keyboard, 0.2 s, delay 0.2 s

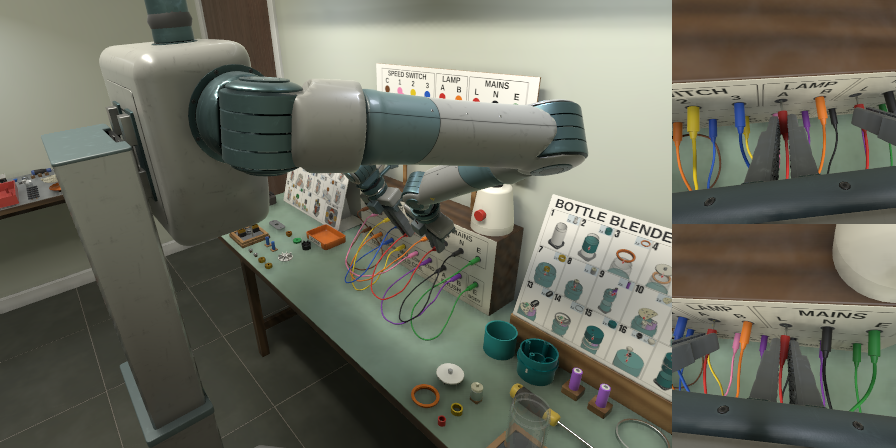R 233 604 1016, 28 84 47, 56 25 -79, 11. L 165 605 1110, 51 85 14, 57 -21 -79, 11. Camera 1592, -3 45 89, 100 7 0

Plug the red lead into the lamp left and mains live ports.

R> d4 w2 x11 L> d4 r1 w3 x11
